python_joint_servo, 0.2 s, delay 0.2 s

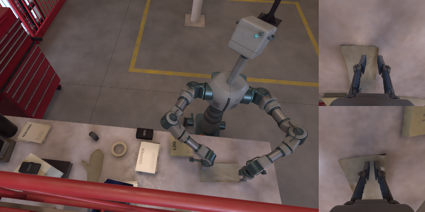R joints 116 28 -117 97 -77 69 -27, 525 -115 337, -1 1 -100, -100 -1 1, 12. L joints 113 27 -108 86 -77 80 -31, 572 125 384, 0 0 -100, 100 7 0, 30. Torso joints 230. Base. Camera 940 -355 1727, -53 -7 -84, -12 99 -1
right.servo_j([2.017, 0.491, -2.044, 1.695, -1.341, 1.213, -0.477])
right.gripper.move(0.012)
left.servo_j([1.976, 0.477, -1.885, 1.495, -1.337, 1.396, -0.534])
left.gripper.move(0.030)
torso.move(0.230)
base.move(0.000, 0.000, 0.000)

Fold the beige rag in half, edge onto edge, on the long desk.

right.servo_j([2.007, 0.492, -2.049, 1.696, -1.352, 1.203, -0.473])
